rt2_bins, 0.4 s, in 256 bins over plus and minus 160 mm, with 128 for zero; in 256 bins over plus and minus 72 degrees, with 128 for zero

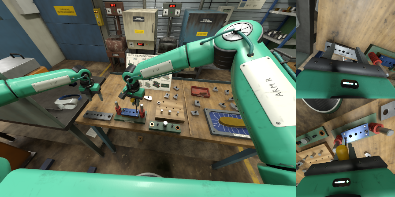R 535 103 151, -1 0 -100, 27 96 -1, 19. L 596 395 114, -1 -1 -100, 8 -100 1, 68. Base. Head 3 46. Camera 136 6 616, 69 3 -72, 5 -100 0

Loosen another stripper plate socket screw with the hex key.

0 129 129 128 129 127 208 229 128 128 128 128 128 128 98 128 128 128 128 128
